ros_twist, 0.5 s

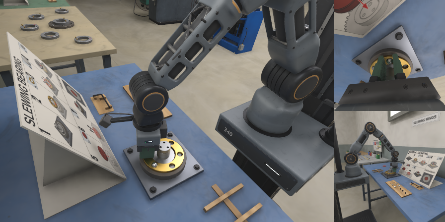R 472 -92 52, 0 0 -100, -43 -90 0, 20. Base. Camera 652 214 482, -47 -61 -63, -83 55 8

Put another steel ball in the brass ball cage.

twist: {linear: {x: -0.038, y: -0.070, z: 0.058}, angular: {x: 0.00, y: 0.00, z: 0.22}}
gripper: {position: 0.023}
cmd_vel: {linear: {x: 0.000, y: 0.000}, angular: {z: 0.000}}
